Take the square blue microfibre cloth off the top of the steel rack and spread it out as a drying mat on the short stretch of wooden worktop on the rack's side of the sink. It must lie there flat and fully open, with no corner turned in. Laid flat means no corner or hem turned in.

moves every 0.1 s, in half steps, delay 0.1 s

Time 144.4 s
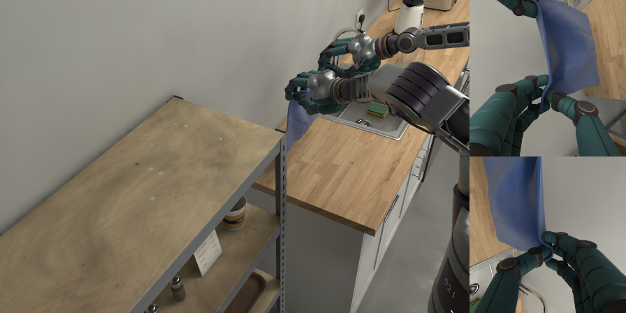C541 R581749673426550545458413526002t500492731i537500731m500522736r463506731e728669566 L547749622451550571528587459000t500504729i537494731m500477737r463495731e593647463

hold
hold
hold
hold
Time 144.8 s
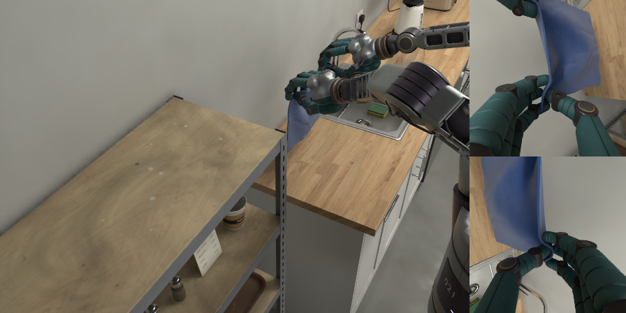C541 R581749673426550545458413526002t500492731i537500731m500522736r463506731e728669566 L547749622451550571528587459000t500504729i537494731m500477737r463495731e593647463

hold
hold
hold
hold
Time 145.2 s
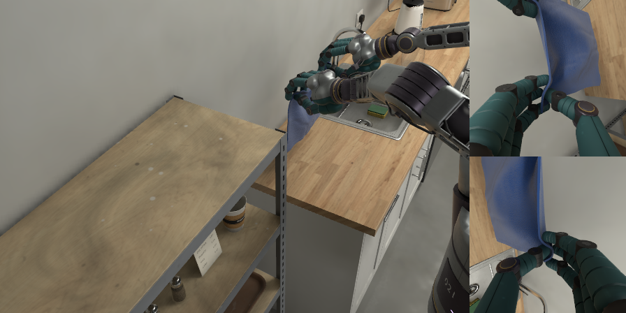C541 R581749673426550545458413526002t500492731i537500731m500522736r463506731e728669566 L547749622451550571528587459000t500504729i537494731m500477737r463495731e593647463

hold
hold
hold
hold
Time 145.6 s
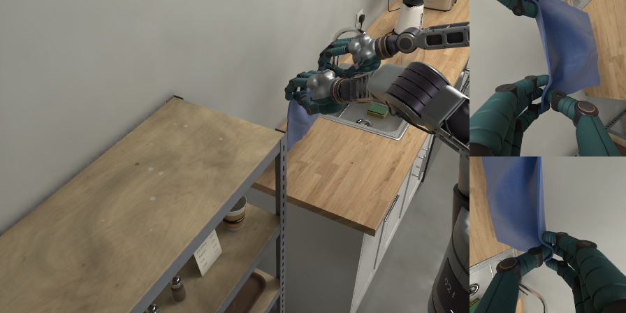C541 R581749673426550545458413526002t500492731i537500731m500522736r463506731e728669566 L547749622451550571528587459000t500504729i537494731m500477737r463495731e593647463

hold
hold
hold
hold
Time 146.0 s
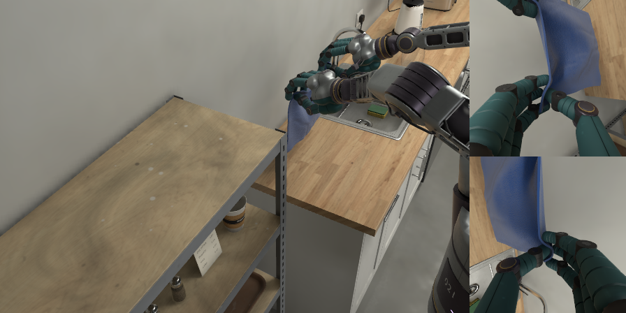C541 R581749673426550545458413526002t500492731i537500731m500522736r463506731e728669566 L547749622451550571528587459000t500504729i537494731m500477737r463495731e593647463

hold
hold
hold
hold
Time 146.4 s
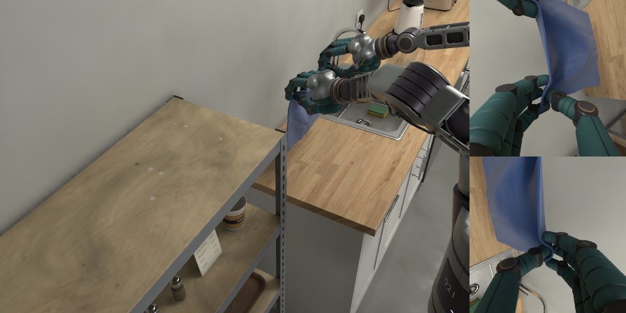C541 R581749673426550545458413526002t500492731i537500731m500522736r463506731e728669566 L547749622451550571528587459000t500504729i537494731m500477737r463495731e593647463

hold
hold
hold
hold
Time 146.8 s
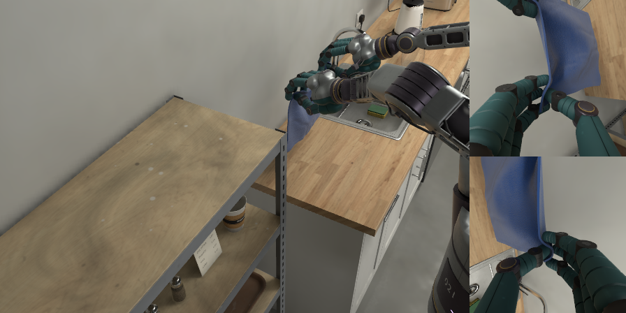C541 R581749673426550545458413526002t500492731i537500731m500522736r463506731e728669566 L547749622451550571528587459000t500504729i537494731m500477737r463495731e593647463

hold
hold
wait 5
R496514502 L497516501
R490536508499500497500 L493536507498500499500
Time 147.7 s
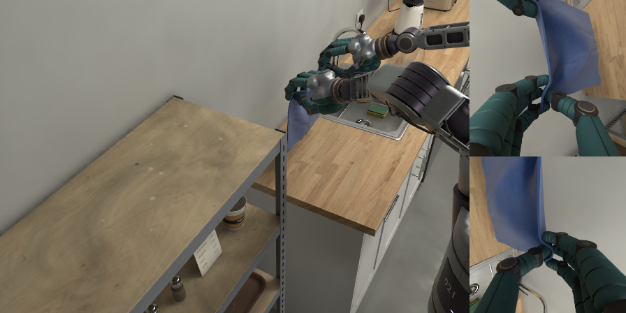C541 R581749673426550545458413526002t500492731i537500731m500522736r463506731e728669566 L547749622451550571528587459000t500504729i537494731m500477737r463495731e593647463

R484564513498500496500 L487566513
R481578516498500496500e453528536 L486580517497502498500
R493590510498502496500e456522533 L494594508497502498500
R506590502499502494500 L508594498497500498500
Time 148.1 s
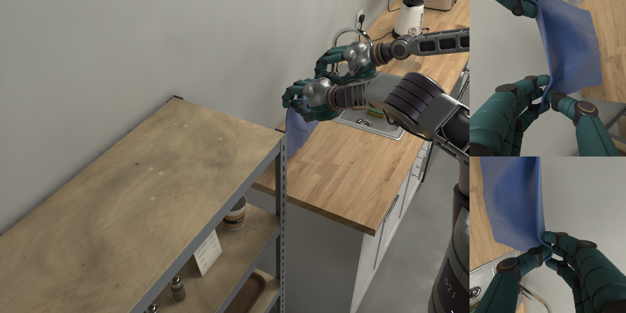C541 R578762676427552544456415527002t500492731i537500731m500522736r463506731e722675571 L544761625452552570530585457000t500504729i537494731m500477737r463495731e594657467

R525590485497502493500 L526594484495500497500e513566523
R536588479496502492500e478506514 L537590477495502497500e514556522
R543586473497502491500e482498512 L543586473495502497500e511550515
R543584473497502491500e489510509 L545590470493502495500
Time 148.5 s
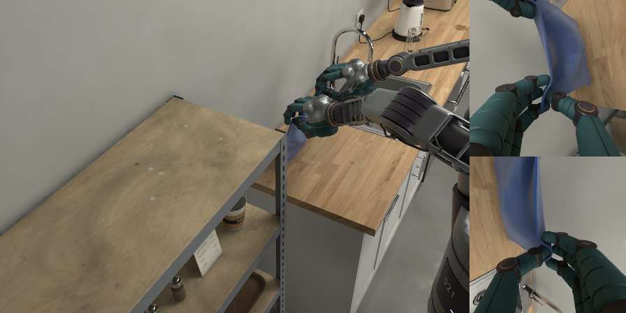C541 R581782674429555543453417529002t500492731i537500731m500522736r463506731e719680573 L547781624453556568532583454000t500504729i537494731m500477737r463495731e595669471

R546586468495502489500e494518505 L544588467493500495500
R549582468494502491500 L550584466493502495500
R554578464494502491500 L555580462492502494500
R558572462494502491500 L558572462493502495500
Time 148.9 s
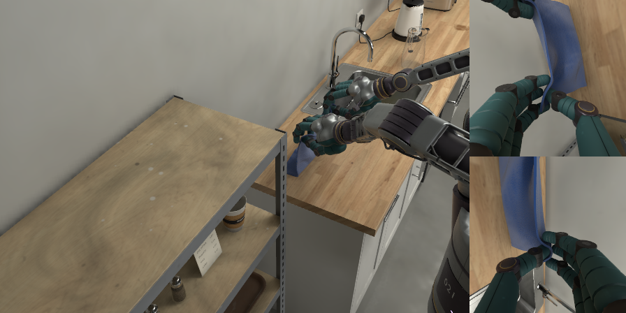C541 R590800668432560542449420532002t500492731i537500731m500522736r463506731e720682573 L556801617456561566534580450000t500504729i537494732m500477737r463495731e595677471

R559568460496502492500 L562570460493502495500
R562568460497502491500 L563572458492502494500
R563566458496502492500 L563566458493502495500e517526514
R562558460496502492500 L563562458493502495500e515528513
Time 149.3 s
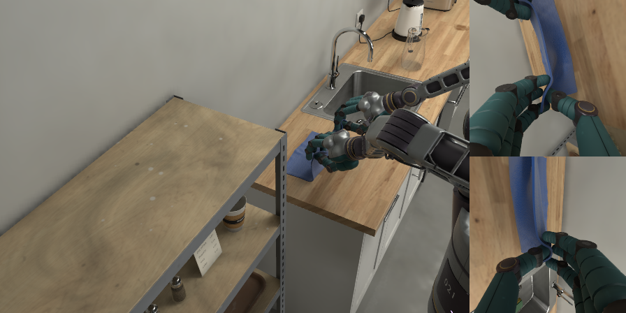C541 R603816660436565541446424535002t500492731i537500731m500522736r463506731e722684572 L568816609458565564536576446000t500504729i537494732m500477737r463495731e594684471

R562550460496502492500 L562550460e512524508
R554536464 L555538462495500497500e510518507
R551532465496502495500e529530476 L552534463495500497500
R551528465e524516480 L551526465e512510508
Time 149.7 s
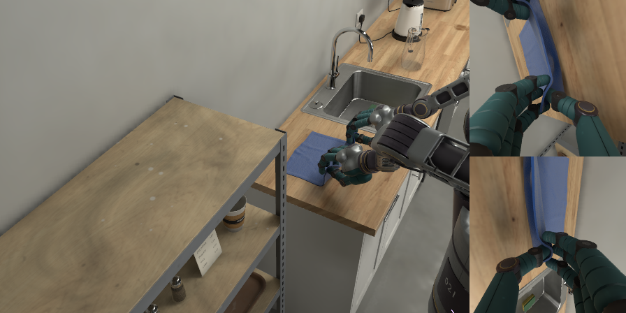C541 R615828652438567541443426537002t500492731i537500731m500522736r463506731e727686568 L581828601460568562537574443000t500504729i537494732m500477737r463495731e595688472

R551522465498500496500e505492496 L554524464497502498500e508514506
R552524463498500496500e488478511 L555528462
R549520463e488470511 L550522466497502498500
R549522463498500496500e494486505 L551526465e522502517
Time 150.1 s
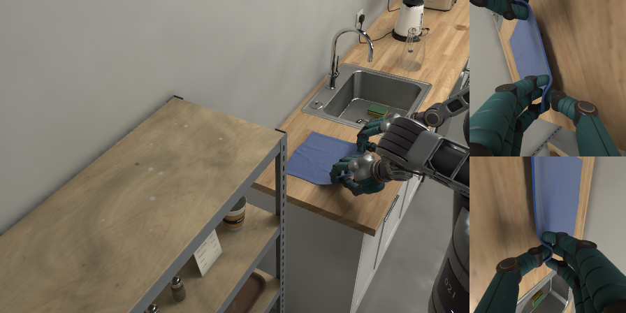C541 R626834645440569540442428538001t500492731i537500731m500522736r463506731e729684565 L592833594461569561537572442000t500504729i537494732m500477737r463495731e596690472

R543518469e504498498 L543522469e532494527
R531508480 L535510478497500501500
R515506486 L517506485
R502500494
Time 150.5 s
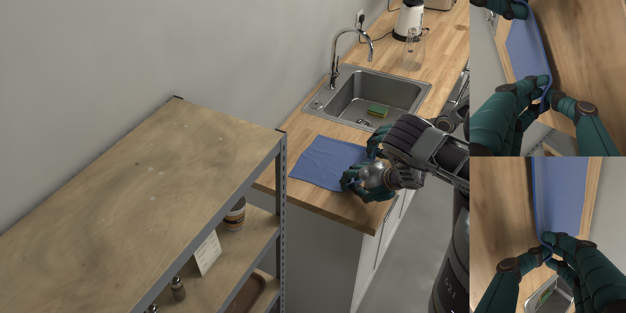C541 R635838639441570540442429539001t500492731i537500731m500522736r463506731e731682564 L600838588462570561537572441000t500504729i537494732m500477737r463495731e599689475

hold
hold
hold
hold
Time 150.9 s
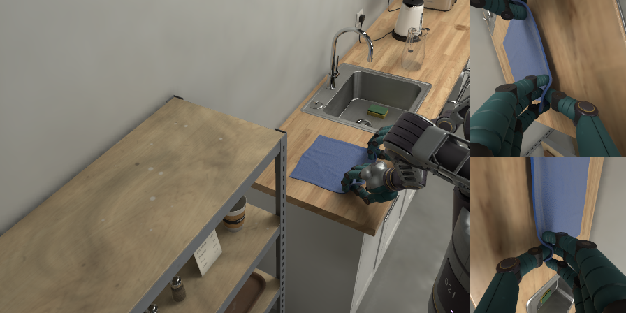C541 R635839639441570539441429539001t500492731i537500731m500522736r463506731e731682564 L601839588462570560537571440000t500504729i537494732m500477737r463495731e600689475

R499496497
R499496497 L499494494
hold
L499496497
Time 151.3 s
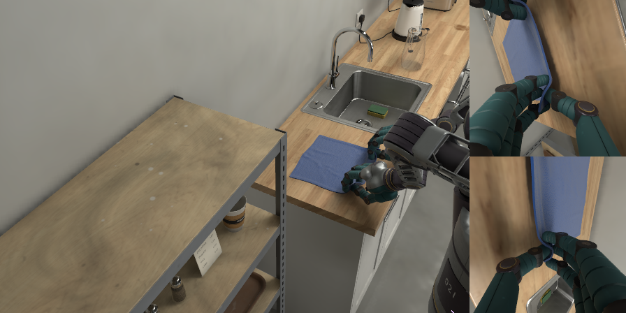C541 R635838639441571539441429539001t500492731i537500731m500522736r463506731e731682564 L601839587462571560537571440000t500504729i537494732m500477737r463495731e600689475

hold
hold
hold
Rt500510494i500504501m500487495r500504500 Lt500494497i500498500m500514495r500496501
R501496496t500490499i500519503m500502498r500518503 L501496496t500514501i500483502m500500497r500481503
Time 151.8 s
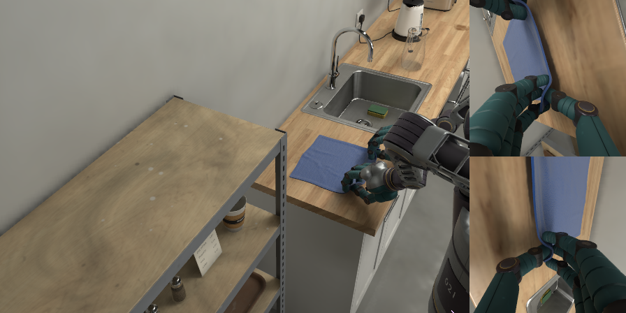C541 R635838639441571539441429539001t500492731i537500731m500522736r463506731e731682564 L601839587462571560537571440000t500504729i537494732m500477737r463495731e600689475

Rt500469501i500534504m500516499r500525503 Lt500527503i500476502m500485498r500475503
Rt500471502m500517499r500531503 Lt500535503i500469502m500484498r500469502
Rt500473502i500519501m500519500r500521501 Lt500530502i500480501m500481500r500480501
Rt500484501i500515500r500513501 Lt500520501i500486501m500490500r500486501
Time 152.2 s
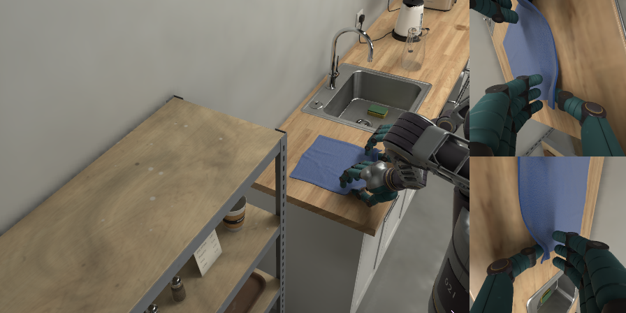C541 R636838638441571539441429539025t500476731i537523734m500529735r463525734e731682564 L601839587462571560537571440021t500520730i537476734m500471735r463475734e600689475

Rt500487501m500505500 Lt500516501m500495500
Rt500487501 Lt500515502m500499500r500497500
Rt500486502 Lt500516503
Rt500485502 Lt500517503
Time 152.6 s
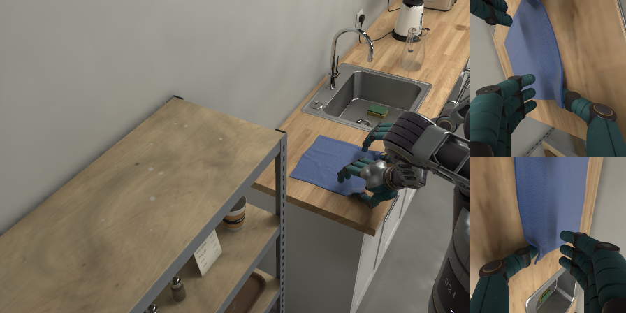C541 R635838639441570540441429539052t500462730i537542734m500543735r463542735e731682564 L601837587462570560537571440052t500537730i537458735m500457735r463457735e600688475

R503504495t500484502 Lt500518503
Rt500483503 Lt500519504
Rt500483503 L506508492t500520504
R507504493t500482503 L508508491t500521504
R508504491t500481504 L510508490t500522504
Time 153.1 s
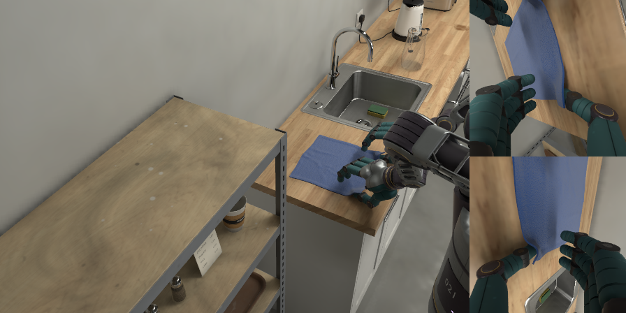C541 R635837639441570540442429539055t500459730i537543734m500543735r463542735e731682564 L601837588462570560537571440055t500540730i537457735m500457735r463457735e600688475

R512502489t500481504 L512506489t500522504
R512502489t500481504 L515506489t500523504
R515502489 L516506487
R516502487t500482503 L519506486t500522503
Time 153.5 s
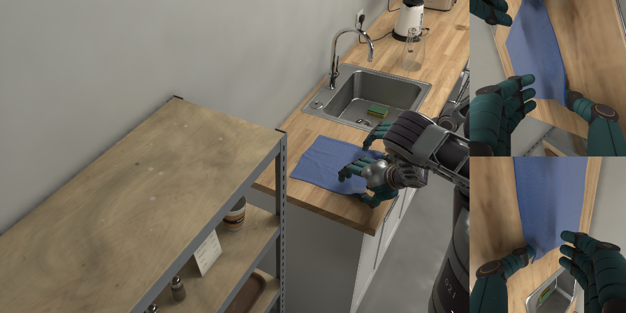C541 R636836638441570540441429539058t500456731i537543734m500543735r463542735e732681564 L601836587461570560537571441058t500543731i537457735m500457735r463457734e599687475

R520502485 L521506483
R524502483498502499500 L525506481t500521503
R528500480 L528506480
R529500479 L534504479
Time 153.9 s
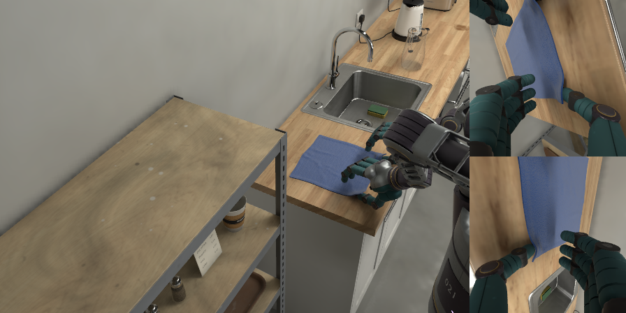C541 R639836636441570540441429539061t500453732i537543734m500543735r463542735e733679562 L604835585462570560537571440062t500547732i537457735m500457735r463457735e599686475

R533498477 L537502477
R537494474t500488502 L543500473t500515502
R542488471t500490502 L545494470t500513502e508492506
R543478469t500493501e498486499 L546482468t500510501e510486507
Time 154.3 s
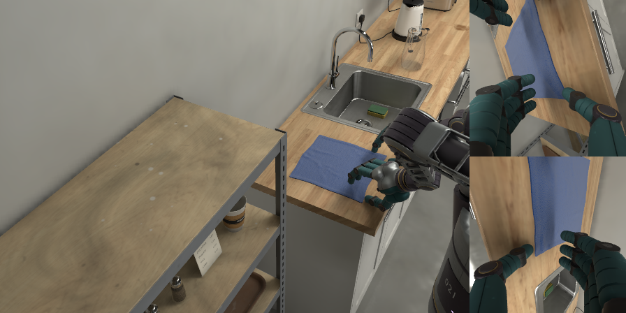C541 R645834632441571540441429539066t500448733i537543734m500543735r463542735e736676559 L610834581462570560537571440066t500552733i537457735m500457735r463457734e600685475

R542466471t500496501e503456492 L545468470t500507501e509476508
R538452473t500507499e493472500 L540454474t500498500e507466505
R533438474t500511498e492430494 L533440477t500488499e505454503
R527432478t500511498e486424495 L525434481t500487498e502448501
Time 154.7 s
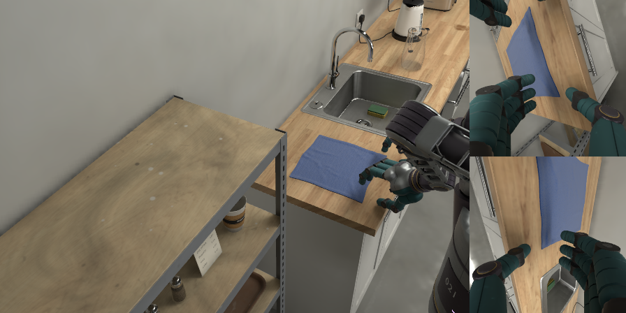C541 R654829626441571540442429539071t500443734i537543734m500543735r463542735e739667555 L620828575462570560537571440074t500560734i537457735m500457735r463457734e600680476

R520430482e497434486 L522432486t500489498e505448496
R512438489e502450482 L514438490e504452498
R508450491e493458493 L510450492e504462498
R503468495e487472505 L505468496e506478499
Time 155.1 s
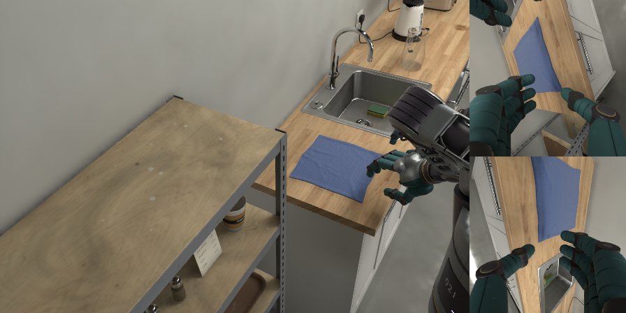C541 R658815623442571540441430540061t500453732i537543734m500543735r463542735e741653549 L624815572462571560537571440062t500547732i537457735m500457735r463457734e600669475

R499484497t500501500e489490509 L501484498e504490501
Re492502509 Le504500505
hold
L499496497
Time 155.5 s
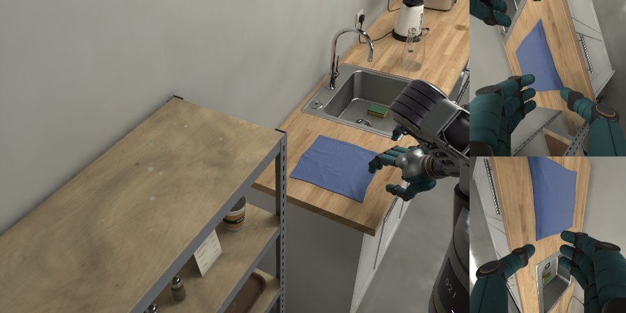C541 R659811623442571540441430540060t500454732i537543734m500543735r463542735e739649549 L625812571462571560537571440061t500546732i537457735m500457735r463457734e600665474

hold
hold
R497496493
hold
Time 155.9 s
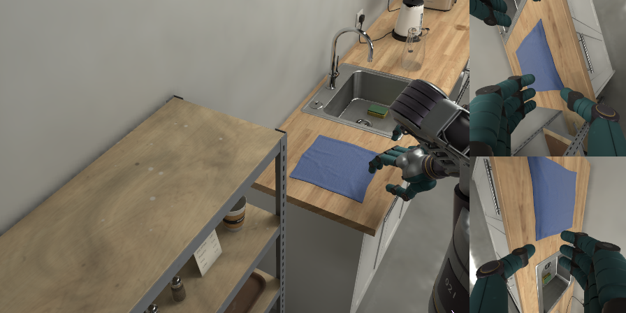C541 R659811623441571540441429540060t500454732i537543734m500543735r463542735e739649549 L625811571462571560537571440061t500546732i537457735m500457735r463457734e600665474

hold
hold
hold
hold
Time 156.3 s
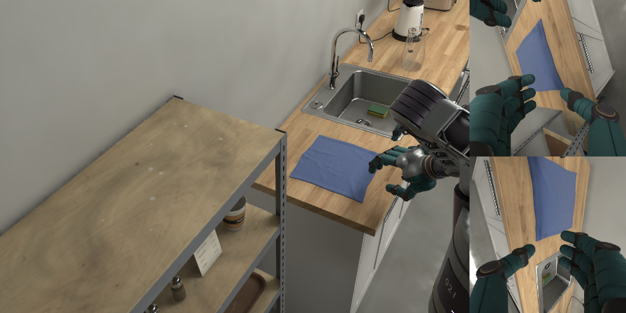C541 R659811622441571540441429540060t500454732i537543734m500543735r463542735e740649549 L625812571462571560537571440061t500546732i537457735m500457735r463457734e600665474

hold
hold
hold
hold
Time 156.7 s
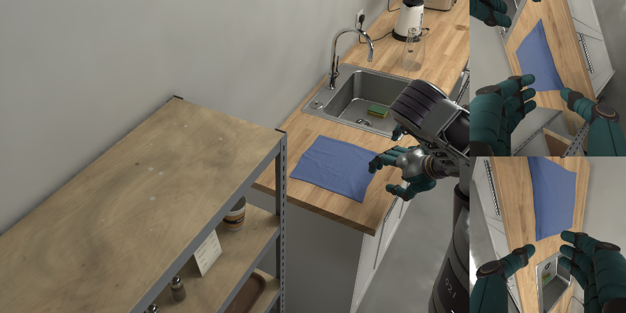C541 R659811622441571540441429540060t500454732i537543734m500543735r463542735e740649549 L625812571462571560537571440061t500546732i537457735m500457735r463457734e600665474

hold
hold
hold
hold
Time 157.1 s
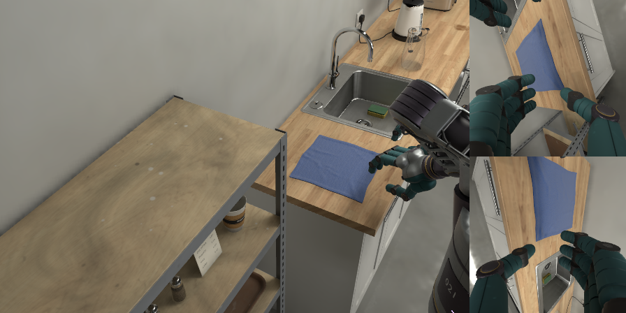C541 R659811622441571540441429540060t500454732i537543734m500543735r463542735e740649549 L625812571462571560537571440061t500546732i537457735m500457735r463457734e600665474

done
